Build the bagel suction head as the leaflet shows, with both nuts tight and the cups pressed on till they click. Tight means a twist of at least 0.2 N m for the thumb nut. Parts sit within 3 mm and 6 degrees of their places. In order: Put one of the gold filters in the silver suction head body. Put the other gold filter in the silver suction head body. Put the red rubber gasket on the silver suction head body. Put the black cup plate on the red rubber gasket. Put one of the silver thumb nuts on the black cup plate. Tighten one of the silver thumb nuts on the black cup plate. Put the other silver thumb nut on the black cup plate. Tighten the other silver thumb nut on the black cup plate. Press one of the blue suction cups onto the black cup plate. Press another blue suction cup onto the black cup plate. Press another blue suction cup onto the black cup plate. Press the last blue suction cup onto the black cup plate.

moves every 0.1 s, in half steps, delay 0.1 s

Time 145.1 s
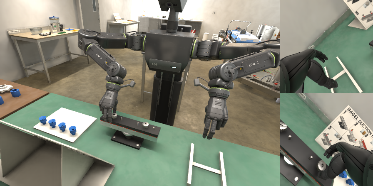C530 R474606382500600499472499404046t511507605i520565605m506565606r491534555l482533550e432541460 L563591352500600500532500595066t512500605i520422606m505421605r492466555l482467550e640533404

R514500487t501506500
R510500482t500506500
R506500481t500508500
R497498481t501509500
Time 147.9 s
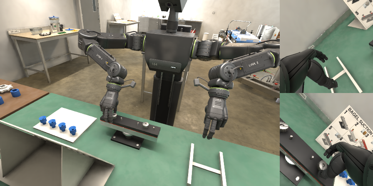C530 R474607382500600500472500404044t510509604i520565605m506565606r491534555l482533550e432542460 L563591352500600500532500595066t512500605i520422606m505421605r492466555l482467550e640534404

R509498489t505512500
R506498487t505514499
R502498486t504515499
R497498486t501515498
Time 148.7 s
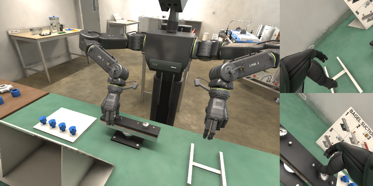C530 R476606377500600500472500404032t519521604i520565605m506565606r491534555l482533550e434542456 L563591352500600500532500595066t512500605i520422606m505421605r492466555l482467550e640534404

R486498498t494498500
R486500503t494495501
R485500504t493493501
R485500509t493490501
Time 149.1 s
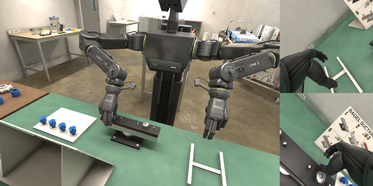C530 R474606376500600500472500404029t516524603i520565605m506565606r491534555l482533550e434542457 L563591352500600500532500595066t512500605i520422606m505421605r492466555l482467550e640534404

R488500512t493488501
R489502515t493486501
R492502518t493484501
R495502522t494481501
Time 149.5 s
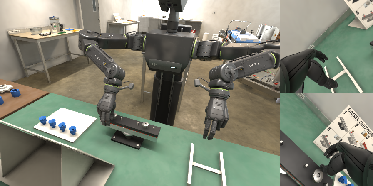C530 R472606376500600499472499404029t513524603i520565605m506565606r491534555l482533550e433542458 L563592352500600500532500595066t512500605i520422606m505421605r492466555l482467550e640534404

R498498504t494479501
R499500502t494475500
R499502502t495474500
Rt497475499
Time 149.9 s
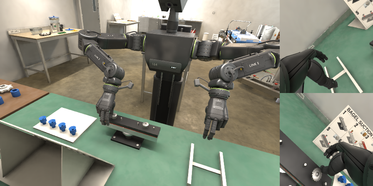C530 R471605376500600499472499404031t511521604i520565605m506565606r491534555l482533550e433542458 L563591352500600500532500595066t512500605i520422606m505421605r492466555l482467550e640534404

Rt497474499
Rt498474499
R502504512t499473499
R501502513502498501500t499473498
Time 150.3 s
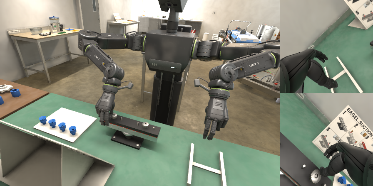C530 R471605376500600499472499404035t511518604i520565605m506565606r491534555l482533550e433542458 L563592352500600500532500595066t512500605i520422606m505421605r492466555l482467550e640534404

R502492516502494501500t500472498
R504482521500486500500t500473498
R510474533500476500500t500475498
R515474541500468500500t501476498
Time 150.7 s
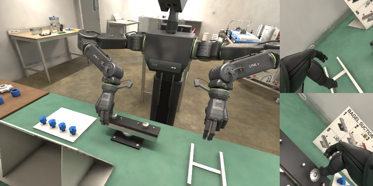C530 R471604376500600500477499403035t510517604i520565605m506565606r491534555l482533550e432542459 L563592351500600500532500595066t512500605i520422606m505421605r492466555l482467550e640534404

R520488545501462498500t505484498
R515504535501462498500t502509501
R509520524501462498500t500515502
R505526518500468500500t500514502
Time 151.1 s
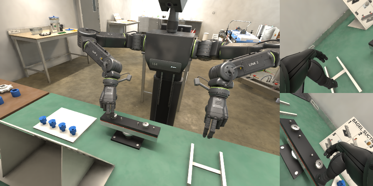C530 R474602384500600499499499400050t513502603i520565605m506565606r491534555l482533550e429541465 L563591352500600500532501595066t512500605i520422606m505421605r492466555l482467550e640534404

R504530515500476500500e494508508
R505526513500486500500
R503516508
R500508504
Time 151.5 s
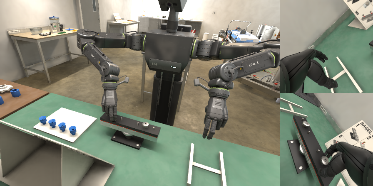C530 R475607386500600500513500401040t513513605i520565605m506565606r491534555l482533550e428543467 L563591352500600500532500595066t512500605i520422606m505421605r492466555l482467550e640533404

hold
Rm499500500
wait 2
R503498499
R504496495
hold
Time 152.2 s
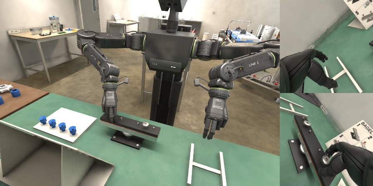C530 R475608386500600500513500401040t513513605i520565605m505566605r491534555l482533550e428543467 L563591352500600500532500595066t512500605i520422606m505421605r492466555l482467550e640533404

hold
hold
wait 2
Rt500503500i500498500m500497500
Rt500509500i500492500m500491500
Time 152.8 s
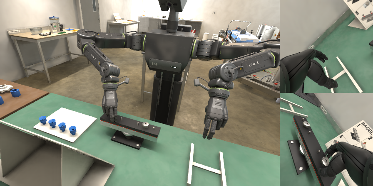C530 R475607385500600500513500401039t513513605i520565605m505565605r491534555l482533550e428543467 L563591352500600500532500595066t512500605i520422606m505421605r492466555l482467550e640533404

R499500502t500512500i500488500m500488500
Rt500504500i500496500m500497500
Rt501509498i500496499m500496498r500500499l501500499
R499498502t502521493i499492497m500491496r500500498l501500498
Rt503531487i498486495m500485494r500500497
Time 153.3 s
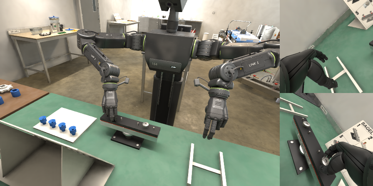C530 R475608385500600500513500401021t513522605i520556605m505556605r491534555l482533549e428543467 L563591352500600500532500595066t512500605i520422606m505421605r492466555l482467550e640533404

Ri498486495l500500498
R500498500500500500500t503530487i498485495m499486494r500500498l500500498
Rm499486494r500500498
Rt502530486r500500498l501501498
Rr500500498
hold
Rr500501498l500500498
R499498502500502500500
R502498501500516500500
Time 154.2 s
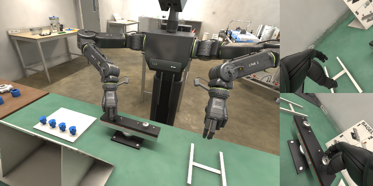C530 R475608385500600500513500401018t514524604i520555605m504554604r492534549l483534545e428543466 L563591352500600500532500595066t512500605i520422606m505421605r492466555l482467550e640533404

R502498501500530500500
R502498501500540500500r500501499l500501499
R500496500500544500500
R499498502500546500500e515498476
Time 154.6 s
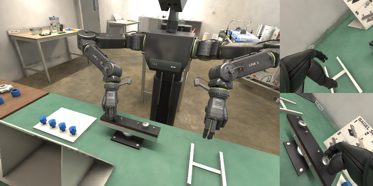C530 R475608385500600500499500400018t511524604i520555605m504555605r492535548l482534543e429544465 L563591352500600500532500595066t512500605i520422606m505421605r492466555l482467550e640533404

R497498501499546502500
R497498501499542502500
R497498503500536500500t509530487r500501499
R497498503500534500500
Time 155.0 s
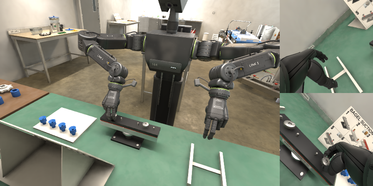C530 R476608385500600500472500404018t507524604i520554604m504555605r492536547l482535543e431544461 L563591352500600500532500595066t512500605i520422606m505421605r492466555l482467550e640534404

R497498503500532500500t511530487
R498496504500532500500e517486477
R498496504500530500500e519476476
R498498504502526501500t512530486m500484493e522474475
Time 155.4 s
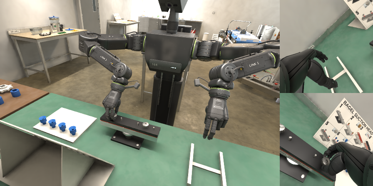C530 R476608385501600500454500411017t507524604i521554604m505555605r492536547l482535542e433544458 L563591352500600500532500595066t512500605i520422606m505421605r492466555l482467550e640534404

R498498504502518501500e517482481
R498498504500514500500t514530486e513486486
R498498504500512500500e512488488
R498498504500512500500e511490490
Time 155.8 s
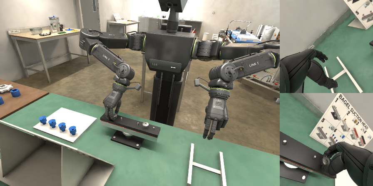C530 R476608385500600500444500417017t507525603i521554604m506556605r492536547l482535542e436540455 L563591352500600500532500595066t512500605i520422606m505421605r492466555l482467550e640533404

R498498504500512500500t515530486i497486495e511490490
R498498504500512500500e511490490
R499498502500498500500e500504500
Rt516531486i496486495
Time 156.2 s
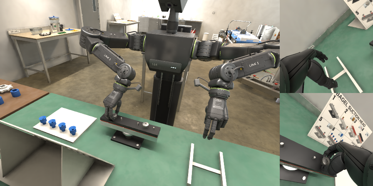C530 R476608385500600500438500421017t508524604i522553604m506556605r492536547l482535542e437537453 L563591352500600500532500595066t512500605i520422606m505421605r492466555l482467550e640534404

hold
hold
hold
Rt511520493i498491497m499490496
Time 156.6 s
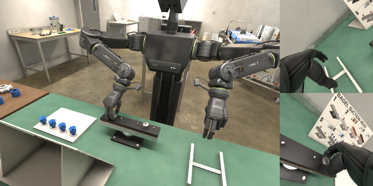C530 R476608385500600500441500419018t509524604i521554605m506556605r492536547l482535542e437538454 L563591352500600500532500595066t512500605i520422606m505421605r492466555l482467550e640534404

Rt502503500i500498500m500498500e507488494
R501496503t500499500i500501500m500501500
R501494503t500499500i500502500m500501500e509478495
R501494503t501499500i500502500m500502500e506484496
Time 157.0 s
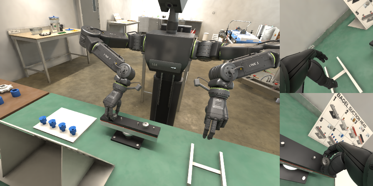C530 R476607385500600500441500420022t508522604i521555605m506557606r492536547l482535542e437537454 L563591352500600500532500595066t512500605i520422606m505421605r492466555l482467550e640534404

R499490502t501498500i500502500m500502500
R495480502t502492500i499508500m500507500r500499502l500499501
R488472502t503489500i499512500m500511500r500499503l500499504
R467468501500498500500i499509500m500507499r500498506
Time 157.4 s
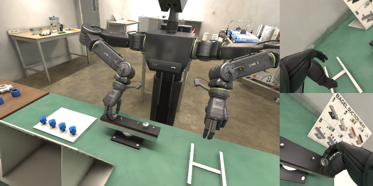C530 R475605385500600500440500420033t510517604i521561605m506563606r492536548l482534543e438534454 L563591352500600500532500595066t512500605i520422606m505421605r492466555l482467550e640534404

R442470497500494500500r500500504l500499505
R411486494500490500500t501499500r500500503
R389504494500486500500r500500502l500500503
R376524490500482500500
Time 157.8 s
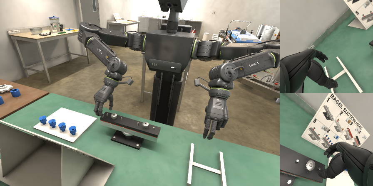C530 R464601384501600500444501417045t512510604i520568605m506568605r492535553l482533549e434533460 L563591352500600500532500595066t512500605i520422606m505421605r492466555l482467550e640534404

R372534489499480502500r500499502
R379542487497480501500
R389548489497482501500
R408550491497488501500
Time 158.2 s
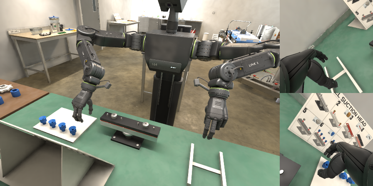C530 R442608381501600501454501411044t512511604i520568605m506568605r492534555l482533550e427539469 L563591352500600500532500595066t512500605i520422606m505421605r492466555l482467550e640534404

R428548491499492502500e499522497
R455542494
R477530497
R491518501
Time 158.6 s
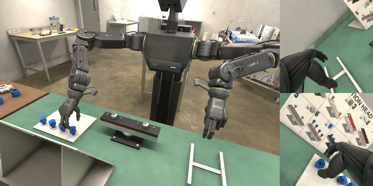C530 R430616379500600501459501409044t512511604i520568605m506568605r492534555l482533550e426543470 L563591352500600500532500595066t512500605i520422606m505421605r492466555l482467550e640534404

hold
hold
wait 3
R504500502
hold
